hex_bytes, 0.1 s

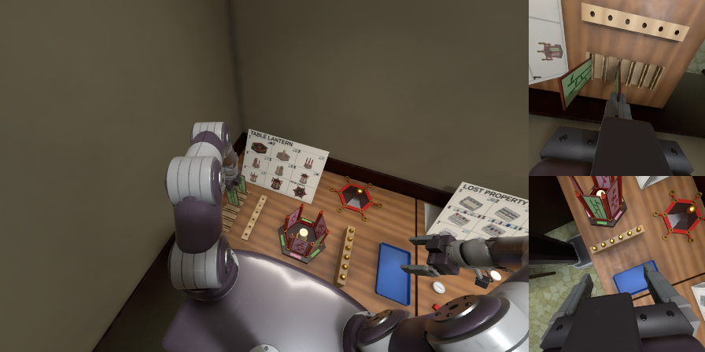R 459 681 183, -33 91 24, 57 0 82, 92. L -156 841 527, -8 100 4, -39 0 -92, 3. Base. Camera 1813, 0 81 58, 100 0 0

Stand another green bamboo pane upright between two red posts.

80080080080080080004980C7FF747800800800FF4800800800
